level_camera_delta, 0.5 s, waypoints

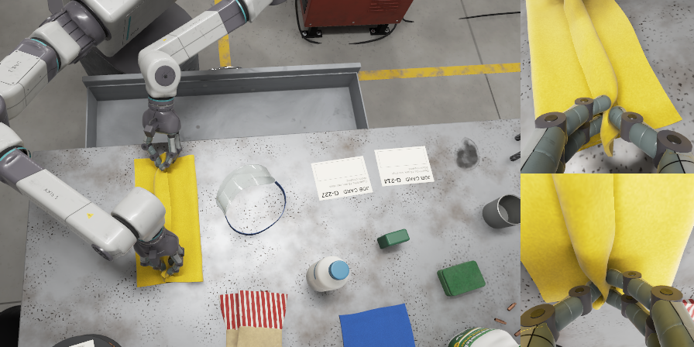R -144 971 98, 12 94 -33, 99 -8 11, 0, tips 0 -13 146, 12 5 147, -12 4 148. L -177 970 356, -5 76 -65, -96 14 24, 0, tips 0 10 146, 12 -4 148, -12 -7 147. Camera 1154, 7 94 32, 100 -8 0

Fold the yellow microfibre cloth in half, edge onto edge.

R500500500500500500551t500477499i500528500m500529499 L500500500500500500552t500525500i500470499m500473500
